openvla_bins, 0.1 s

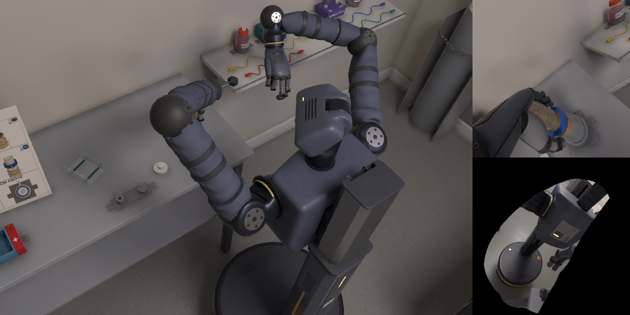R 134 -218 1461, -8 62 78, 26 77 -58, 44, tips 15 18 125, 23 76 125, 6 76 125, -10 40 66, -21 39 60. L -143 -144 1508, -8 62 78, 60 66 -45, 65, tips 15 -7 124, 21 -86 125, 4 -86 126, -13 -86 122, -27 -89 109. Base. Camera 2063, 8 -62 -78

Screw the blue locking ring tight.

128 128 128 128 128 128 116 128 128 128 128 128 128 128 128 128 128 128 128 128 128 128 128 127 129 132 100 93 171 128 128 128 128 128 128 128 128 128 128 128 128 128 128 128 128 128 128
